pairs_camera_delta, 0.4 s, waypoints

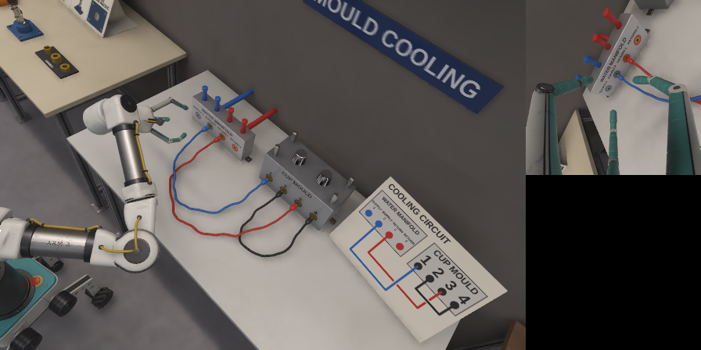R -286 -184 1129, 45 -11 89, -53 76 37, 87, tips 0 -50 200, 43 25 200, -43 25 199. Base. Camera 1030, 18 -56 -81

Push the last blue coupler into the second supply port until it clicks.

position x=-16 y=-1 z=-51 rotation rx=-3.5 ry=-2.9 rz=+1.3 grip=+3 thumb thumb_x=+0 thumb_y=-1 thumb_z=+0 index index_x=+1 index_y=+1 index_z=+0 middle middle_x=-1 middle_y=+1 middle_z=+0 | base forward=+0 left=+0 turn_left=+0.0
